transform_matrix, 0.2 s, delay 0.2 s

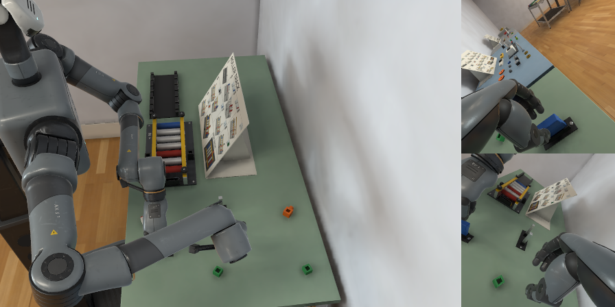R 407 -421 953, 0 -1 -100, 50 87 0, 33, tips 17 22 123, 26 71 125, 6 71 125, -13 40 67. L 235 -257 870, 0 0 -100, 30 95 0, 27, tips 17 -25 123, 25 -69 125, 6 -68 125, -13 -41 67. Base. Camera 169 -945 1932, 29 63 -72, 91 -41 1
right matrix: -0.867 0.498 0.000 0.407 0.498 0.867 -0.006 -0.421 -0.003 -0.005 -1.000 0.953; gripper: 0.033; thumb: 0.017 0.022 0.123; index: 0.026 0.071 0.125; middle: 0.006 0.071 0.125; ring: -0.013 0.040 0.067
left matrix: -0.954 0.300 0.002 0.235 0.300 0.954 -0.001 -0.257 -0.002 0.000 -1.000 0.870; gripper: 0.027; thumb: 0.017 -0.025 0.123; index: 0.025 -0.069 0.125; middle: 0.006 -0.068 0.125; ring: -0.013 -0.041 0.067
base: 0.000 0.000 0.000

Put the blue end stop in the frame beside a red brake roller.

right index: 0.025 0.071 0.125
left matrix: -0.954 0.300 0.010 0.236 0.300 0.954 -0.004 -0.257 -0.010 -0.001 -1.000 0.847; gripper: 0.028; middle: 0.006 -0.069 0.125
